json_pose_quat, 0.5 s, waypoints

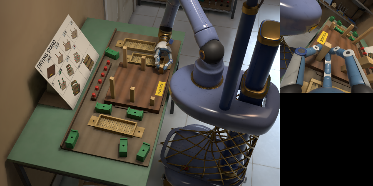R 313 -45 84, -20 93 -30, 98 20 -3, 13, tips 0 -21 147, 7 10 142, -6 10 142. Base. Camera -87 1312 1420, 24 -63 -74, -93 -36 0
{"arm": {"position": [0.313, -0.045, 0.084], "rotation": [0.467, -0.517, -0.619, -0.362], "gripper": 0.013, "thumb": [0.000, -0.021, 0.147], "index": [0.007, 0.010, 0.142], "middle": [-0.006, 0.010, 0.142]}, "base": [0.000, 0.000, 0.000]}

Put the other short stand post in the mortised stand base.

{"arm": {"position": [0.314, -0.051, 0.080], "rotation": [0.419, -0.548, -0.652, -0.316], "gripper": 0.000, "thumb": [0.000, -0.003, 0.139], "index": [-0.001, 0.000, 0.136], "middle": [0.002, 0.000, 0.136]}}
